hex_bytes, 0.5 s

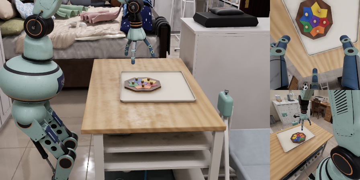R 16 461 1549, 5 100 3, 70 -1 -71, 142, tips 0 -82 147, 71 41 147, -71 41 147. Base. Camera 661, 0 39 92, 100 -1 0

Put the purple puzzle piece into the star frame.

5CB91E75480A7C98A6000800800800800800800800800800800800800
